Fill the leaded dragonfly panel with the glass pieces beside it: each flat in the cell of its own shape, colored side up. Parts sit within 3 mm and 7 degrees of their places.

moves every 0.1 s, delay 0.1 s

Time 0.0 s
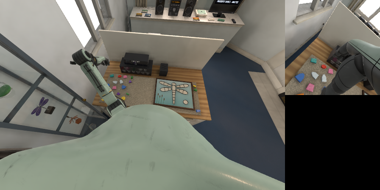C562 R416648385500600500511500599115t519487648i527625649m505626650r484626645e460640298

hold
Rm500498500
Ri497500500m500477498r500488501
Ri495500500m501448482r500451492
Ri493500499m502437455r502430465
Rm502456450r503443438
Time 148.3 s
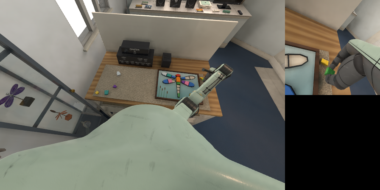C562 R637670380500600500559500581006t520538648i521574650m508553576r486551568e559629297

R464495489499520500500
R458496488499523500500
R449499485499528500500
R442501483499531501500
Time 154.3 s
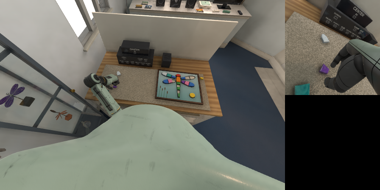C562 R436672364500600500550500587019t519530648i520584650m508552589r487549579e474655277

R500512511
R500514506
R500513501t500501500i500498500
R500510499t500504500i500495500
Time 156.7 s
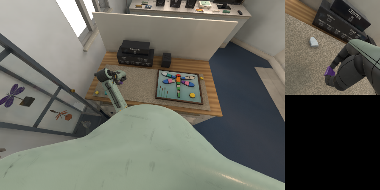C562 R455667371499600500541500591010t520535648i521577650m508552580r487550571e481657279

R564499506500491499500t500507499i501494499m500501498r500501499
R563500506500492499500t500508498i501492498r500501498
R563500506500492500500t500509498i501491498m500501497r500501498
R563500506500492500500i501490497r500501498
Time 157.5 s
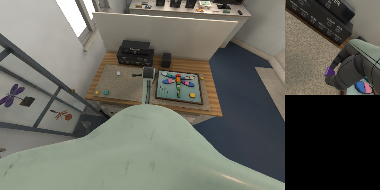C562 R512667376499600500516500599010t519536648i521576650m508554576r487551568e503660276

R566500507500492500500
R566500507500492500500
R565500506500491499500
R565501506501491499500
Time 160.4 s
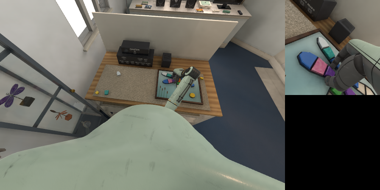C562 R571677383500600500490500600014t520533648i520579651m508553580r487550571e532650288

R500486500t501501500
R495482501500498499500t500501500m500500503r500499504
R487484503500495499500r500499506
R471486507500488499500t500496500i500503499r500499506
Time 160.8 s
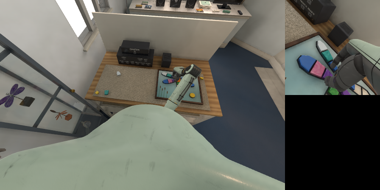C562 R570671383501600500488500599015t520533648i520581651m508553582r487549573e532649289

R453489510500481499500t500493500i500505499m500500503r500499505
R442493512500476498500t500493500
R438496513500474498500m500500503r500500502
R437498513501474499500m499500503
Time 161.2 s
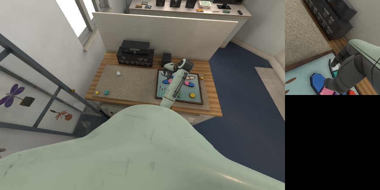C562 R552667387503600501463500593023t520527648i520585650m508553585r487548579e528649293

R437500513501474499500
R437500513501473499500m500500502
R437499513502473499500m500500502
R437500513502474499500
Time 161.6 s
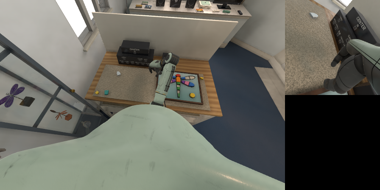C562 R524667393505600504430501571025t519526648i520587650m508553588r487549580e520647300

R437500513502474500500
R437499513502474500500m500500501
R437499512503474500500
R437500512503474500500
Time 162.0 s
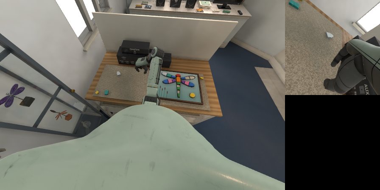C562 R496667398505599509407501538025t519526648i520587650m508553589r487549580e511642308

R438500513502474501500
R438500513502474501500
R439500513503474501500
R446502512503477501500
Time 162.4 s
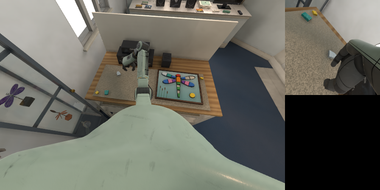C562 R465667404500599514400501493025t520526648i520587650m508553589r487549580e500633319

R456505510502481501500
R463508508502485501500
R474509505502489501500
R486509503501494501500
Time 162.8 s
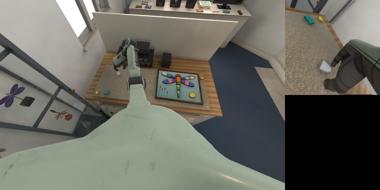C562 R447669408495599515405501468025t520526648i520587650m508553590r487549580e489620329

R495506502501498501500
hold
hold
R500500500500500500500
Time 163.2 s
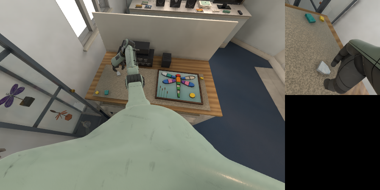C562 R443672409494598516407500462025t520526648i520587650m508553590r487549580e487617331

hold
hold
R496502496
R492505493
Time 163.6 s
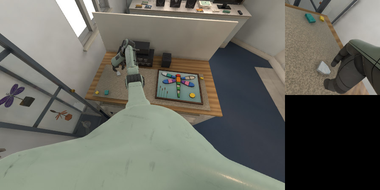C562 R443672409494598516407500462025t520526648i520587650m508553590r487549580e487616331

R491510492
R492513494
R496515496
R499513499t500501500
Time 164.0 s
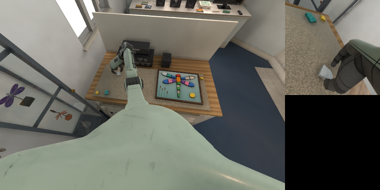C562 R439677406494598516407500462025t520526648i520587650m508553590r487549580e486620329

R500509500t500504500i500496500
R500505500t500508500i500492500
R501503500t500510500i501490500
Rt500501500i500497500
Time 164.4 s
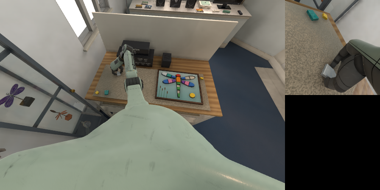C562 R439680406493598516407500462020t520529648i520584650m508553590r487549580e485620329

Rt500505499i501493498m500500497r500500498
R501501501t501508498i502489497m500500496r500500496
R501497500
R501491500t501508498i501491498m500500496r500500496
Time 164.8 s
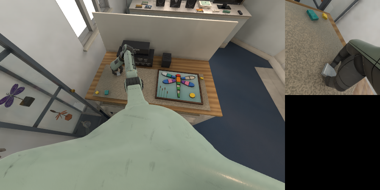C562 R439680406493598516407500462014t520533648i521580650m508553586r487549577e485620329

R500483500t501509498m500500496r500500497
R500478500m500500496r500500497
R500485500m500500496r500501497
R500495500
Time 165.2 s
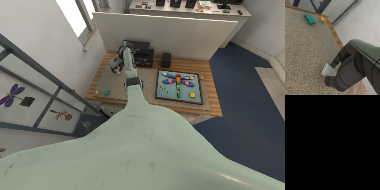C562 R439674406494598516407500462014t520533648i520580650m508553582r487549573e485620328

Rm500500497r500501497
Rm500500497r500501497
R501499500
R507494499500502500500m500501498r500501498
R517488499500505500500
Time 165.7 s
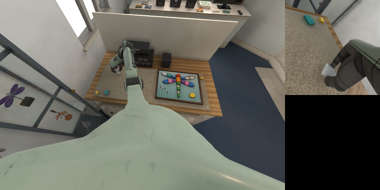C562 R440672406494598516407500462014t520533648i520580650m508553577r487550569e485620329

R535488498500510500500
R550491495500515500500
R560495494500518500500
R564498495499519500500
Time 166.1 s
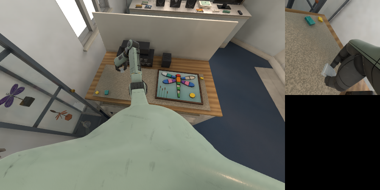C562 R454668405496598517403500477015t520533648i520580650m508554576r487551567e493628323

R565500495499520500500
R565500495500520500500
R565501495500519500500
R565501495499519499500
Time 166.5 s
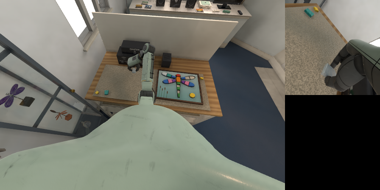C562 R483667403501598518400499507015t520533648i520580650m508554576r487551567e507638314

R564501495499519499500
R564500496500519500500
R565500495500520499500
R565500495500520499500
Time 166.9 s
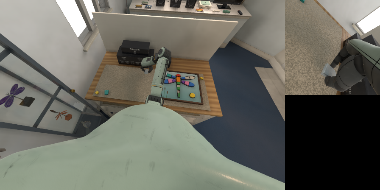C562 R512667401505598517406499535015t520533648i520580650m508554576r487551567e518641308

R564499496500519499500
R564500496500519499500
R564500496500520499500
R564500495500520499500
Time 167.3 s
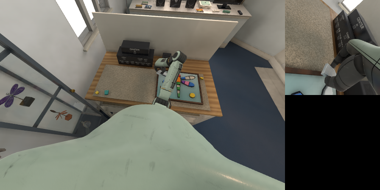C562 R541667399510599514421499562015t520533648i520580650m508554576r487551567e528642304

R565499495500519499500
R565500496500519499500
R565500496500520499500
R564500496500520499500
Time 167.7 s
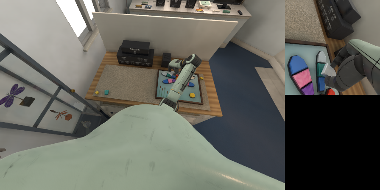C562 R570667396514599510443500582015t520533648i520580650m508554576r487551567e538639302

R564500496500519499500
R564501497500519499500
R561505497500518499500
R554508497501516499500
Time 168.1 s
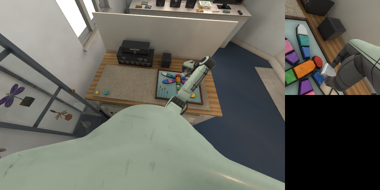C562 R599668394515599504470500595015t520533648i520580650m508554576r487551567e549633302

R538510498501512498500
R520510499500506498500
R506507500500502498500
R500502501
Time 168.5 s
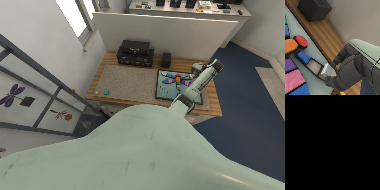C562 R616672393516599502488500599015t520533648i520580650m508554576r487551567e556627302

R499500501
hold
hold
R499503500
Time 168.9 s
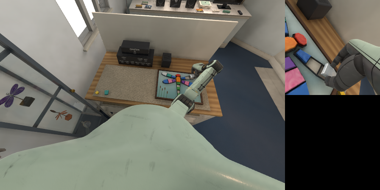C562 R617673393517598502488500599015t520533648i520580650m508554576r487551567e556628302

R499506500
R499508500
R500507500
R500505500
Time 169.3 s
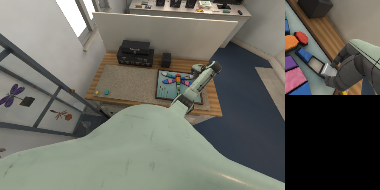C562 R616675393517598502488500599015t520533648i520580650m508554576r487551567e555628302

R500504500
R500503500
R500502500t501508498i501494499r500501500
Rt500503500i500498500r500501500
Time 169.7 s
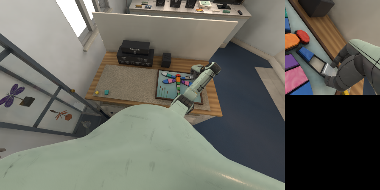C562 R617677393518598502488500599015t520533648i520580650m508554576r487551567e555628302

R500500500t500499500i500501500r500499500
Rr500499500
R500500500t500499500
Rt500499500i500501500
Rt500498500
